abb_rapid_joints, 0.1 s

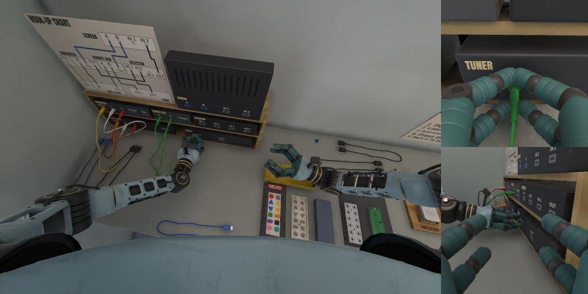R joints 52 54 -121 75 44 72 102, 406 -185 945, 41 91 9, 91 -41 0, 50, tips 19 -33 131, 19 33 131, -19 33 131, -19 -33 131. L joints 27 29 -83 74 -66 -47 -145, 535 109 853, 95 -19 -25, -20 -98 0, 0, tips 19 5 129, 19 -4 130, -19 -9 131, -19 10 131. Torso joints 836. Base. Head 0 60. Camera 116 0 1519, 50 0 -87, 0 -100 0
T_ROB_R: MoveAbsJ [51.8,54.3,-120.9,75.3,44.0,71.8,102.0], vmax, fine, tool0;
T_ROB_R: g_MoveTo 49.8;
T_ROB_R: Set_thumb [18.6,-33.2,131.2];
T_ROB_R: Set_index [18.6,32.8,130.9];
T_ROB_R: Set_middle [-18.6,33.2,130.7];
T_ROB_R: Set_ring [-18.6,-32.5,131.0];
T_ROB_L: MoveAbsJ [27.1,28.8,-83.0,73.7,-65.7,-47.2,-145.2], vmax, fine, tool0;
T_ROB_L: g_MoveTo 0.0;
T_ROB_L: Set_thumb [18.5,5.1,129.2];
T_ROB_L: Set_index [18.6,-4.2,129.9];
T_ROB_L: Set_middle [-18.6,-9.3,131.2];
T_ROB_L: Set_ring [-18.6,9.6,130.8];
Set_torso [836.0];
Set_base [0.0,0.0,0.0];
Set_head [0.1,60.3];

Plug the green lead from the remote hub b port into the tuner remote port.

T_ROB_R: MoveAbsJ [51.8,54.1,-120.9,74.9,44.0,71.9,102.2], vmax, fine, tool0;
T_ROB_R: g_MoveTo 50.2;
T_ROB_R: Set_thumb [18.6,-32.6,131.6];
T_ROB_R: Set_index [18.6,33.1,130.9];
T_ROB_R: Set_middle [-18.6,33.9,130.9];
T_ROB_R: Set_ring [-18.6,-32.9,131.0];
T_ROB_L: MoveAbsJ [27.7,28.0,-82.8,72.3,-66.1,-46.9,-144.5], vmax, fine, tool0;
T_ROB_L: g_MoveTo 0.4;
T_ROB_L: Set_thumb [18.5,-16.8,115.0];
T_ROB_L: Set_index [18.6,28.8,103.9];
T_ROB_L: Set_middle [-18.6,28.5,103.3];
T_ROB_L: Set_ring [-18.6,-27.8,103.2];
